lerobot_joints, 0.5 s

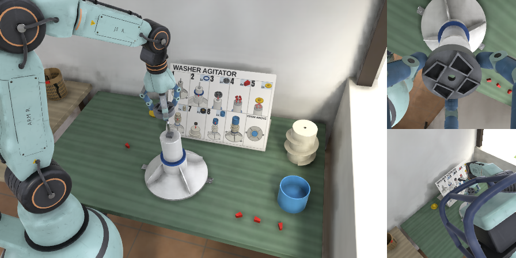R joints 26 4 113 5 57 61, 352 -170 316, 0 1 -100, 0 -100 -1, 63, tips 0 -40 146, 35 20 146, -33 19 146. Torso joints 280. Base. Camera -355 -545 976, 67 27 -69, 31 -95 -7
{"j1.pos": 26.5, "j2.pos": 3.7, "j3.pos": 113.1, "j4.pos": 4.8, "j5.pos": 56.7, "j6.pos": 60.9, "grip.pos": 44, "thumb_x.pos": 0.0, "thumb_y.pos": -40.0, "thumb_z.pos": 146.2, "index_x.pos": 34.7, "index_y.pos": 20.1, "index_z.pos": 146.3, "middle_x.pos": -33.3, "middle_y.pos": 19.1, "middle_z.pos": 146.0, "t1.pos": 280.0, "forward.pos": 0.0, "left.pos": 0.0, "turn_left.pos": 0.0}

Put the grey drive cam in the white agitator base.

{"j1.pos": 28.2, "j2.pos": 4.5, "j3.pos": 114.9, "j4.pos": 4.2, "j5.pos": 54.3, "j6.pos": 58.8, "grip.pos": 34, "thumb_x.pos": 0.0, "thumb_y.pos": -28.8, "thumb_z.pos": 144.2, "index_x.pos": 19.7, "index_y.pos": 11.0, "index_z.pos": 142.3, "middle_x.pos": -20.3, "middle_y.pos": 12.1, "middle_z.pos": 143.0, "t1.pos": 280.0, "forward.pos": 0.0, "left.pos": 0.0, "turn_left.pos": 0.0}
